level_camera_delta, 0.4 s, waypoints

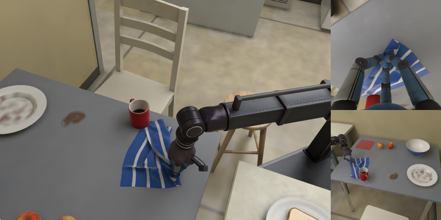R 81 866 522, -8 100 -3, -97 -9 -24, 0, tips 0 -12 147, 5 2 149, -5 3 149. Camera 897, 4 73 68, 100 -5 0

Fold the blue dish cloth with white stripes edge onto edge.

R499496500501500499523t500519489i473486479m528484478
